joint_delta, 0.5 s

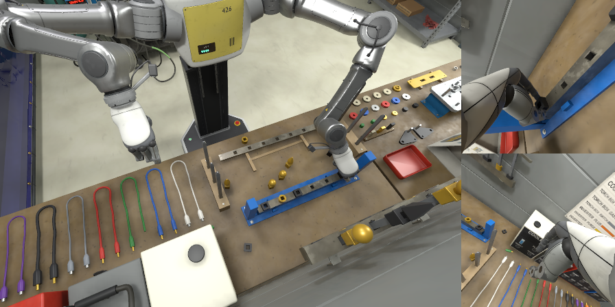R joints 107 98 -95 139 75 -64 69, 539 -328 1203, 0 0 -100, 100 -1 0, 22, tips 14 24 134, 16 78 135, 6 46 80, -11 44 71. L joints 80 53 -117 98 30 -58 89, 713 311 865, 2 40 -92, -100 2 -1, 13, tips 15 -31 134, 16 -71 135, 7 -49 68, -11 -47 61. Torso joints 763. Base. Camera 881 -251 1727, -44 18 -88, 38 93 0

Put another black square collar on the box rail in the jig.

R500500500500500500500499t500500500i500500500m500500500r500500500 L494497501494496502502502t500502500i500499500m500500500r500500500 B500500500
